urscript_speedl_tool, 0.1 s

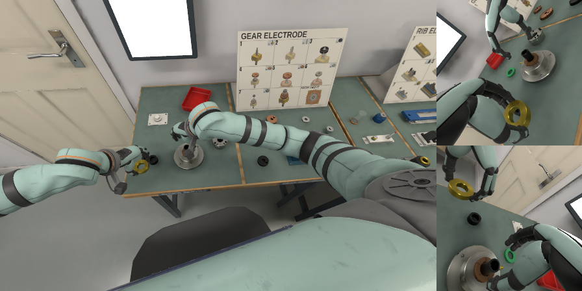R -101 507 309, 1 100 0, -79 1 62, 56, tips 13 5 105, 20 74 105, 5 74 105. L -234 518 231, -1 100 -1, -36 -1 -93, 38, tips 13 -13 105, 20 -65 105, 5 -64 105. Base. Head -17 56. Camera 1427, 2 86 51, 100 -2 0

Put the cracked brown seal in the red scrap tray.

speedl(in_tool([0.000, -0.001, 0.103, 0.00, 0.00, 0.00]), a=5) # right
rq_move(76) # right
set_thumb([-0.002, 0.019, 0.000]) # right
set_index([0.000, 0.000, 0.000]) # right
set_middle([0.001, -0.013, -0.001]) # right
speedl(in_tool([0.000, 0.000, 0.000, 0.00, 0.00, 0.00]), a=5) # left
rq_move(180) # left
set_thumb([0.000, 0.000, 0.000]) # left
set_index([0.000, 0.000, 0.000]) # left
set_middle([0.000, 0.000, 0.000]) # left
set_base([0.000, 0.000, 0.00])
set_head([0.00, 0.00])
